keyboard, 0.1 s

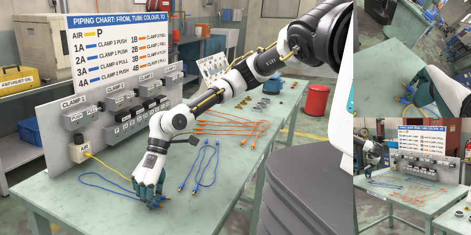R -60 514 619, 3 100 -2, -43 0 -90, 10, tips 15 29 124, 15 65 125, 7 43 75, -10 40 66, -21 39 60. Base. Camera 528, 0 38 92, 100 -1 0

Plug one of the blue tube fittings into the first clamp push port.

> x5 index 0 -1 -1
